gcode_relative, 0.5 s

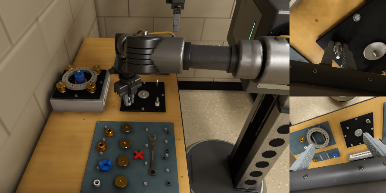R 358 -146 314, 0 0 -100, 0 100 0, 110. L 537 36 20, 0 0 -100, -71 -71 0, 19. Base. Camera 399 752 727, 7 -73 -68, -100 -10 0

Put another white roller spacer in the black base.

T2 G91 G1 X1.0 Y0.0 Z-1.0 A0.0 B0.0 C0.0 S0.0
